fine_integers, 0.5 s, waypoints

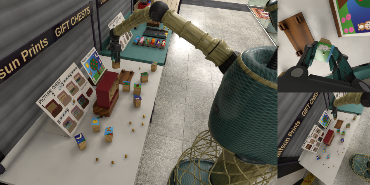R 782 -746 131, 0 0 -100, 64 -77 0, 45. Base. Camera 622 647 987, -3 -75 -66, -100 0 5
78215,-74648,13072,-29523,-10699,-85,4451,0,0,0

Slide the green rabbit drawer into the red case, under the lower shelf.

71520,-59022,19906,-27821,-14189,-1037,3585,-1,3,1
